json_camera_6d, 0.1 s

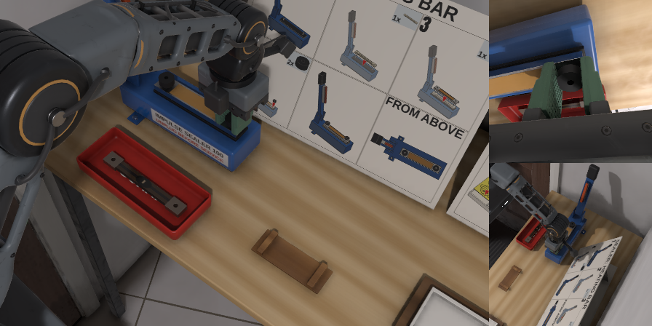R -18 -72 940, -1 58 82, 76 53 -37, 23. Camera 815, 2 -58 -81
{"arm": {"position": [-0.018, -0.072, 0.940], "rotation": [0.647, -0.616, 0.448, 0.762, 0.534, -0.366], "gripper": 0.023}}

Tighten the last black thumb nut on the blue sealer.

{"arm": {"position": [-0.018, -0.072, 0.940], "rotation": [0.920, -0.313, 0.235, 0.392, 0.756, -0.524], "gripper": 0.013}}
